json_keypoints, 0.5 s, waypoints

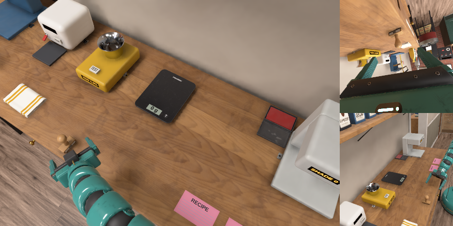R 874 -290 118, 78 -28 -55, 33 94 0, 110. Camera 471 -215 844, 26 -43 -87, -85 -53 1
{"arm": {"points": [779.7, -256.5, 184.8, 852.1, -351.2, 118.4, 895.4, -228.6, 118.1]}}

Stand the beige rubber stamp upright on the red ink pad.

{"arm": {"points": [786.1, -248.8, 182.4, 859.5, -344.8, 119.0, 903.9, -222.6, 118.8]}}
